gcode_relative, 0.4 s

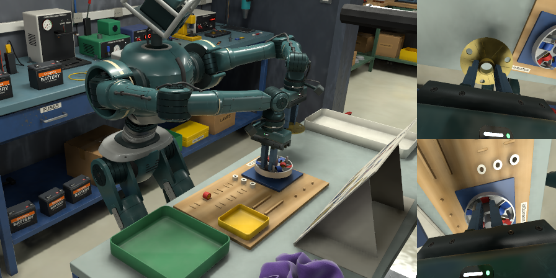R 485 21 947, 0 0 -100, -100 0 0, 15. L 425 234 1002, 0 0 -100, -1 -100 0, 34. Base. Camera 1088 -1006 1575, -57 70 -42, 76 65 4

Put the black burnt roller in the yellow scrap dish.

T1 G91 G1 X0.3 Y0.0 Z7.4 A0.0 B0.0 C0.0 S0.3
T2 G91 G1 X0.0 Y0.0 Z0.0 A0.0 B0.0 C0.0 S0.0
